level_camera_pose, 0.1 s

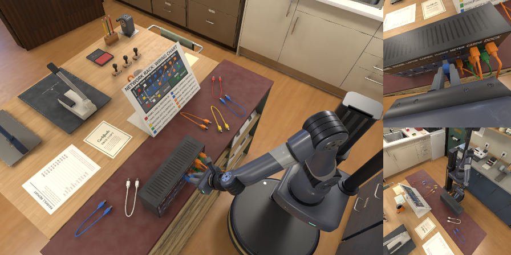R 16 1009 458, -59 70 40, 56 -1 83, 15. Base. Camera 2005, 0 82 58, 100 0 0
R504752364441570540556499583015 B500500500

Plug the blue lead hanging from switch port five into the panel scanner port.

R503753365441570540556499583000
